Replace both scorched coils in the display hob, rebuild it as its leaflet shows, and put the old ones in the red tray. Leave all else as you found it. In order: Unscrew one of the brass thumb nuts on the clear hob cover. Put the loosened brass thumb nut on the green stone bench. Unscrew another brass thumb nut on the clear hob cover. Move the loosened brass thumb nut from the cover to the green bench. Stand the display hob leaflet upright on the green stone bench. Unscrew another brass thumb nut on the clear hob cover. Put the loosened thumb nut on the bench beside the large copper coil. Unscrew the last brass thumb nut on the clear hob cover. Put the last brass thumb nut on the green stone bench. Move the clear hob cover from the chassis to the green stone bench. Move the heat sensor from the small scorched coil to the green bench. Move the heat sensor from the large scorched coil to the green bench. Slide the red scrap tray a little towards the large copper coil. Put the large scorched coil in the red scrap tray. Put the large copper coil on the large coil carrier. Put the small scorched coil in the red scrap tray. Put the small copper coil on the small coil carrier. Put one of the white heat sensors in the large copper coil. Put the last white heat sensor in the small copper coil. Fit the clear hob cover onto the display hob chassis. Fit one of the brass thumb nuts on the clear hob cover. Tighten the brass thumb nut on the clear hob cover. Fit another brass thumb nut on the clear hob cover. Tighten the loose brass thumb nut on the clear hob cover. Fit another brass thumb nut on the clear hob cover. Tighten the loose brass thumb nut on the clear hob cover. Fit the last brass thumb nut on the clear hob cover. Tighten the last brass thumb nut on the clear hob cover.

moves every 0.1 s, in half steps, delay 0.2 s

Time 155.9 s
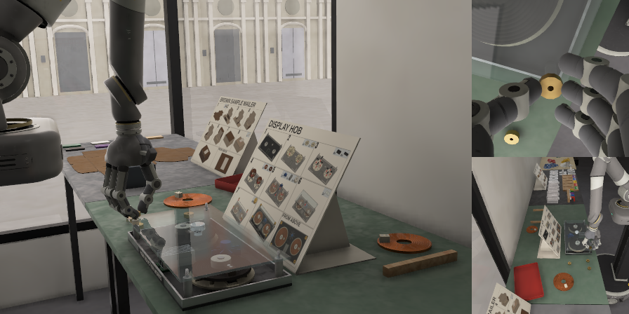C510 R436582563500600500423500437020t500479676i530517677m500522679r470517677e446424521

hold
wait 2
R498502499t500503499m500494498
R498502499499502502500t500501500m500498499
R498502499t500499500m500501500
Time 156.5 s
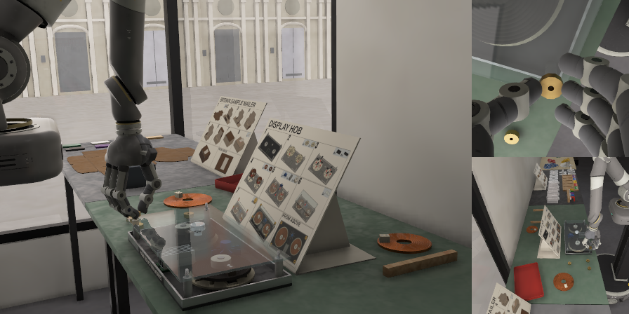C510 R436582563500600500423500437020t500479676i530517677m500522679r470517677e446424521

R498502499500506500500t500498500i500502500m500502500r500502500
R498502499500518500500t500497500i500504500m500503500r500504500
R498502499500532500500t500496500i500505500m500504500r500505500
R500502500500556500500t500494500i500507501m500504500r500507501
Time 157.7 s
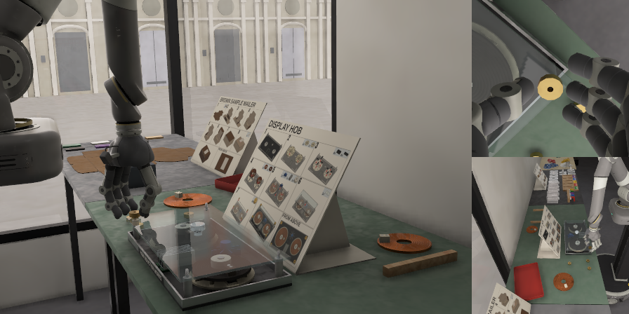C510 R436582563500600500423500564033t500471676i530526678m500527678r470526678e434421528

R501500498498608499500
R500500500498608499500
R499500502500606500500
R500500500501606498500
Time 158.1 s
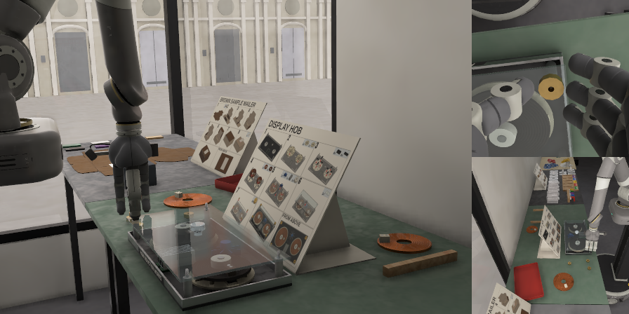C510 R436582563500600499497501600032t500471676i530526678m500526678r470526678e427420531

R499500497500608500500
R498500499500608500500
R500500500500608500500
R500500500500608500500
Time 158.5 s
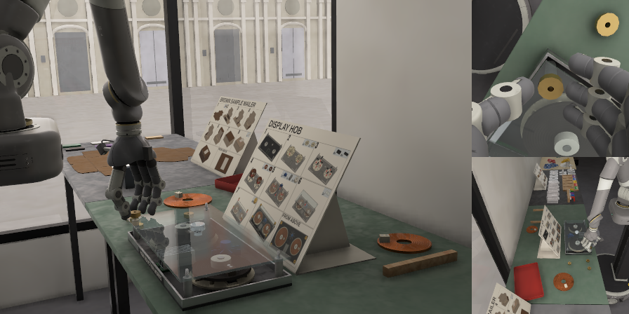C510 R435582563499600500572501569032t500471676i530526678m500526678r470526678e421420534

R501500498498606499500
R500500500498606499500
R499500502501608498500
R500500500501608498500
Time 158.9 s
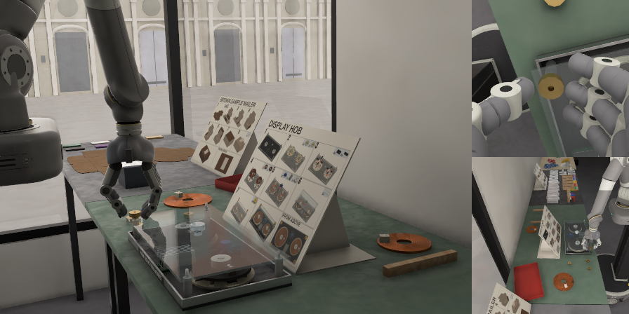C510 R436582563499600499600501492032t500471676i530526678m500526678r470526678e414420538

R499500497498606499500
R499500497498606499500
R500500500500608500500
R500500500501608498500
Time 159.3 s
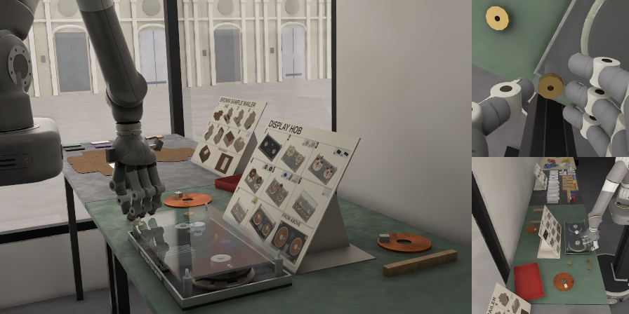C510 R435582563500600499561500421032t500471676i530526678m500526678r470526678e406421541

R500500500498606499500
R500500500498606499500
R500500500501608498500
R500502500501608498500
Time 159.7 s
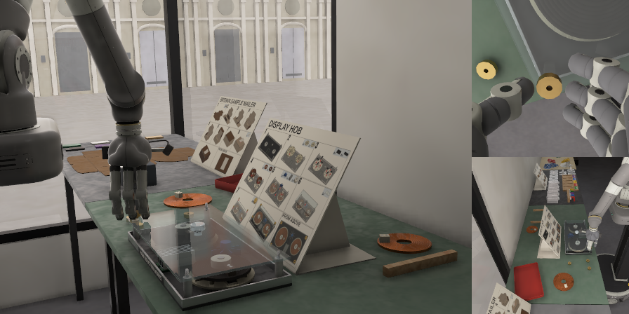C510 R435582563499600499481499402032t500471676i530526678m500526678r470526678e395424546

R501502498498608499500
R500502500498608499500
R499500502500600500500
R500500500500560500500
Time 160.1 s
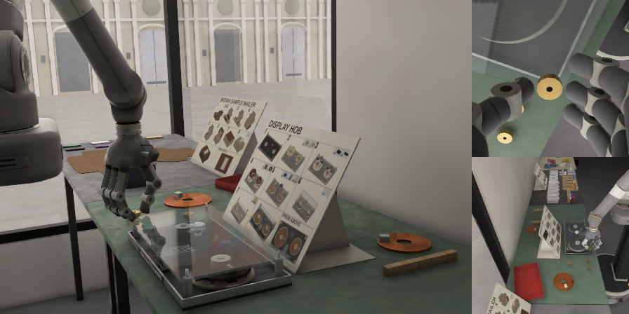C510 R436582563500600499414500449032t500471676i530526678m500526678r470526678e384430551

R501500498500518500500
hold
hold
Rt500505500i500495500m500496500r500496500
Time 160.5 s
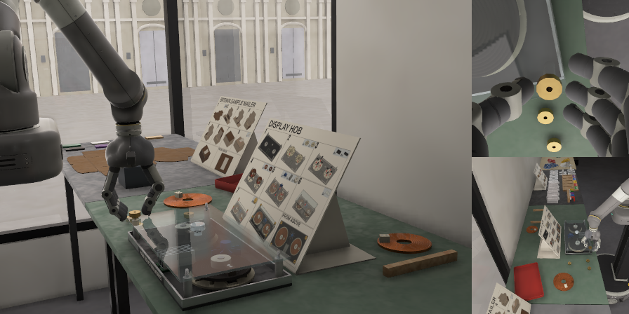C510 R436582563500600500401500484032t500471676i530526678m500526678r470526678e380432552

R500500500500500500500m500495500r500495500
Rt500505500i500495500r500495500
Rt500501500i500494500m500495500r500495500
Rm500501500r500495500
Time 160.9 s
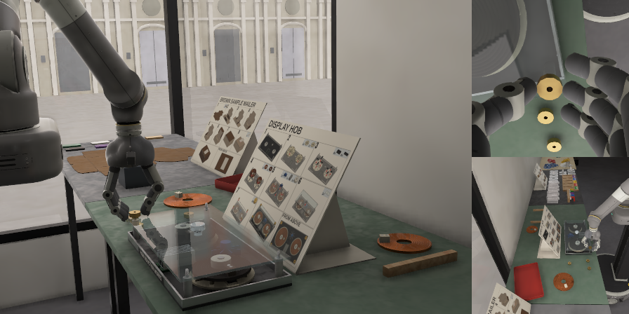C510 R436582563500600500401500484025t500474676i530521678m500523678r470521678e380432552

Rt500508498i500497499m500497499r500498499
Rt500515495i500496498m500493498r500496498
Rt500520492i500493497m500489497r500493497
R498500499500492500500r500494498
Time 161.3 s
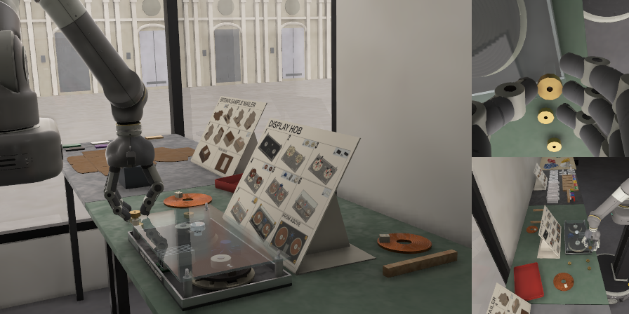C510 R436582563500600500401500484023t500476676i530517677m500523678r470517677e381432552

R496500498500452500500t500518493i500495498m500486495r500495498
R496500498500410500500r500497499
R496500498500394500500
R496500498499390502500
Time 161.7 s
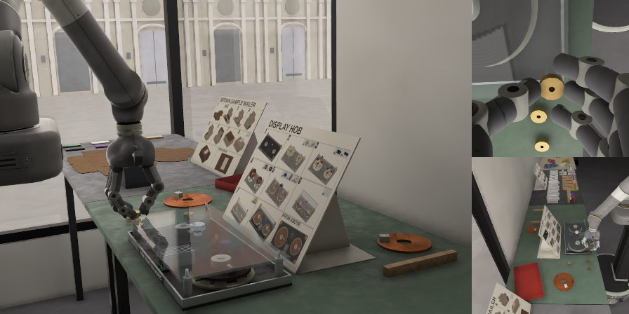C510 R436582563500600500413500451022t500479675i530510675m500524678r470511675e385429550

R495500496499388502500t500516494m500484495
R495500496500388500500
R498500495500388500500
R498500495499388502500
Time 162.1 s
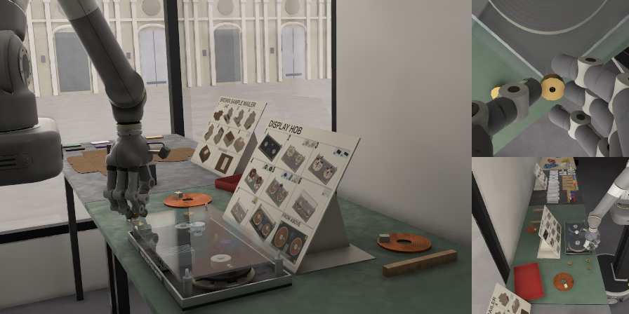C510 R436582563500600500479500402022t500479675i530510675m500524678r470510674e396424546

R498500495499388502500
R500500496501388503500
R501500494501388503500
R502500496500390500500
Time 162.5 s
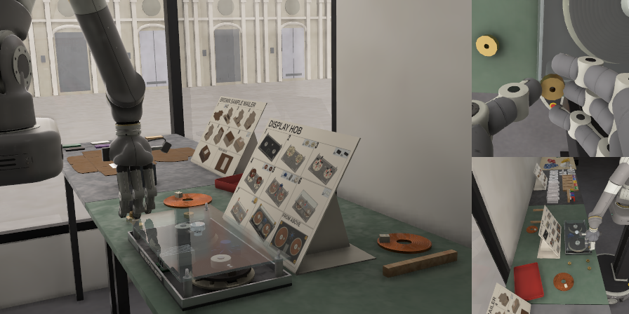C510 R435582563500600500560500420021t500479675i530510675m500524678r470510674e406421542

R502500496500388500500
R502500496500388500500
R504500497500390500500
R503500499499390502500
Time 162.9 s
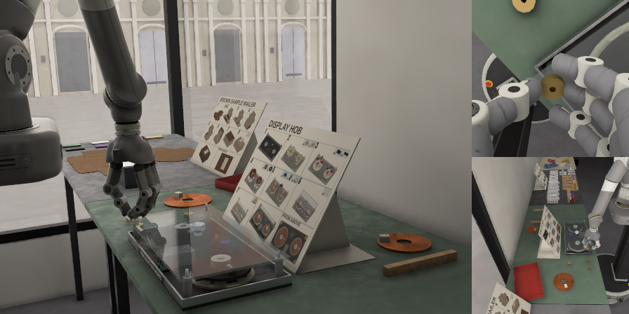C510 R435582563500600500600500493021t500479675i530510675m500524678r470510674e414420538

R503500499501388503500
R504500500502388501500
R504500502500388500500
R503500504500388500500
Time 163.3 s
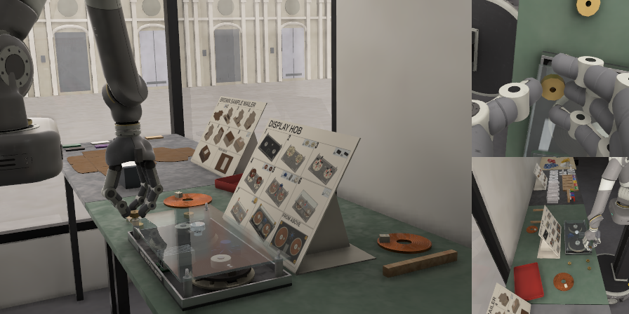C510 R435582562500600500571500570021t500479675i530510675m500524678r470510674e421419534

R503502504499388502500
R501500503501390503500
R501500503502388501500
R500502504500388500500
